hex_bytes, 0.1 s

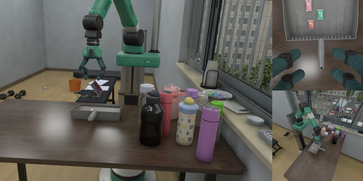R -198 245 1036, 0 100 -6, 100 0 -2, 46, tips 18 -33 147, 18 29 147, -18 29 147, -18 -29 147. Camera 1267, 1 28 96, 100 -5 0

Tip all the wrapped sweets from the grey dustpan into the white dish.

7A482691F800800800C358008937E78007427CD8007427CD8008BE7CD
